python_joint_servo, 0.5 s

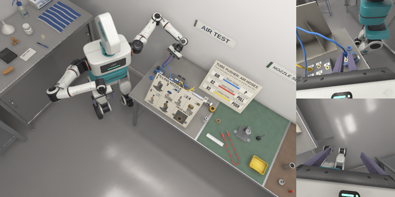R joints 114 45 -87 122 -65 98 -101, 336 -161 1061, 0 0 -100, 0 -100 0, 128. L joints 76 128 -86 107 -36 89 -102, 196 437 997, 17 -72 -67, -97 -23 0, 14. Torso joints 349. Base. Camera 1068 -292 2592, -36 26 -90, 44 89 8
right.servo_j([1.995, 0.793, -1.517, 2.129, -1.127, 1.708, -1.766])
right.gripper.move(0.128)
left.servo_j([1.321, 2.228, -1.499, 1.866, -0.635, 1.556, -1.780])
left.gripper.move(0.014)
torso.move(0.349)
base.move(0.000, 0.000, 0.000)

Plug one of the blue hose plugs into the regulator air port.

left.servo_j([1.330, 2.194, -1.593, 1.845, -0.648, 1.499, -1.843])
left.gripper.move(0.000)
